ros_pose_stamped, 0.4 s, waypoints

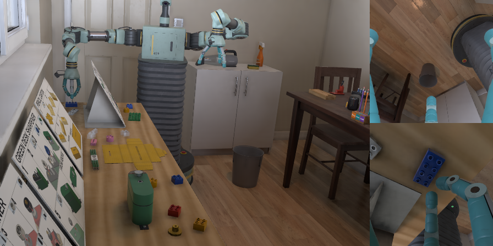R 456 -507 67, 1 0 -100, -98 -20 -1, 73, tips 0 -103 135, 14 8 146, -13 8 147. L 527 269 305, 0 0 -100, 0 -100 0, 142, tips 0 82 147, 71 -41 147, -71 -41 147. Base. Camera 2658 -69 598, -95 9 -29, 7 99 7
right_pose: {position: {x: 0.4561, y: -0.5067, z: 0.0674}, orientation: {x: -0.775, y: 0.632, z: -0.004, w: 0.002}}
right_gripper: {position: 0.0733}
right_thumb: {thumb_x: 0.0000, thumb_y: -0.1029, thumb_z: 0.1354}
right_index: {index_x: 0.0135, index_y: 0.0080, index_z: 0.1461}
right_middle: {middle_x: -0.0130, middle_y: 0.0081, middle_z: 0.1466}
left_pose: {position: {x: 0.5270, y: 0.2693, z: 0.3050}, orientation: {x: -1.000, y: 0.000, z: 0.001, w: 0.000}}
left_gripper: {position: 0.1421}
left_thumb: {thumb_x: 0.0000, thumb_y: 0.0820, thumb_z: 0.1466}
left_index: {index_x: 0.0711, index_y: -0.0411, index_z: 0.1465}
left_middle: {middle_x: -0.0711, middle_y: -0.0411, middle_z: 0.1465}
base: {forward: 0.0000, left: 0.0000, turn_left: 0.000}

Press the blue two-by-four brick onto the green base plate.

right_pose: {position: {x: 0.4557, y: -0.5075, z: 0.0634}, orientation: {x: -0.775, y: 0.632, z: -0.004, w: 0.002}}
right_gripper: {position: 0.0847}
right_thumb: {thumb_x: 0.0000, thumb_y: -0.0699, thumb_z: 0.1464}
right_index: {index_x: 0.0345, index_y: 0.0200, index_z: 0.1461}
right_middle: {middle_x: -0.0350, middle_y: 0.0201, middle_z: 0.1466}
left_pose: {position: {x: 0.5271, y: 0.2692, z: 0.3050}, orientation: {x: -1.000, y: 0.000, z: 0.000, w: 0.000}}
base: {forward: 0.0000, left: -0.0002, turn_left: 0.000}
